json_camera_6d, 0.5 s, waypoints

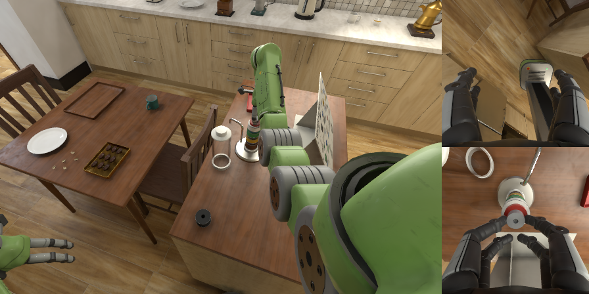R 157 -112 869, 6 66 75, 28 -74 62, 25, tips 18 -19 148, 18 22 147, -18 11 145, -18 -12 145. L -452 295 532, 0 64 77, 88 -36 30, 126, tips 18 74 147, 18 -74 147, -18 -74 147, -18 74 147. Base. Head -28 50. Camera 799, 0 -64 -77
{"right": {"position": [0.157, -0.112, 0.869], "rotation": [-0.958, -0.169, 0.230, 0.278, -0.736, 0.618], "gripper": 0.025, "thumb": [0.018, -0.019, 0.148], "index": [0.018, 0.022, 0.147], "middle": [-0.018, 0.011, 0.145], "ring": [-0.018, -0.012, 0.145]}, "left": {"position": [-0.452, 0.295, 0.532], "rotation": [-0.470, -0.677, 0.567, 0.883, -0.359, 0.303], "gripper": 0.126, "thumb": [0.018, 0.074, 0.147], "index": [0.018, -0.074, 0.147], "middle": [-0.018, -0.074, 0.147], "ring": [-0.018, 0.074, 0.147]}, "base": [0.000, 0.000, 0.000], "head": [-0.489, 0.871]}

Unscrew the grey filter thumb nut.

{"right": {"position": [0.153, -0.126, 0.881], "rotation": [-0.673, 0.609, -0.420, -0.738, -0.517, 0.433], "gripper": 0.010, "thumb": [0.018, -0.006, 0.143], "index": [0.018, 0.005, 0.142], "middle": [-0.018, 0.002, 0.141], "ring": [-0.018, -0.005, 0.142]}, "left": {"position": [-0.451, 0.294, 0.532], "rotation": [-0.470, -0.677, 0.567, 0.883, -0.359, 0.302], "gripper": 0.126, "thumb": [0.018, 0.074, 0.147], "index": [0.018, -0.074, 0.147], "middle": [-0.018, -0.074, 0.147], "ring": [-0.018, 0.074, 0.147]}, "base": [0.000, 0.000, 0.000], "head": [-0.487, 0.871]}
